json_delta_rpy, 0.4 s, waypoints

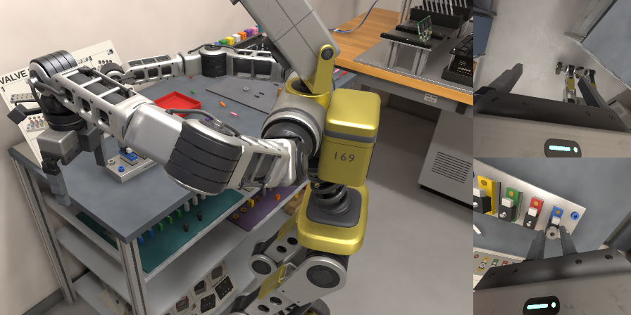R 577 -35 100, 0 0 -100, -16 99 0, 29. L 385 383 317, 0 0 -100, 0 -100 0, 110. Base. Camera -65 878 805, 24 -77 -59, -95 -30 1

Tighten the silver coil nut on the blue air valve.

{"right": {"position": {"x": -0.7, "y": -0.2, "z": 0.1}, "rotation": {"roll": 0.0, "pitch": 0.0, "yaw": -0.1}, "grip": 0.14}}
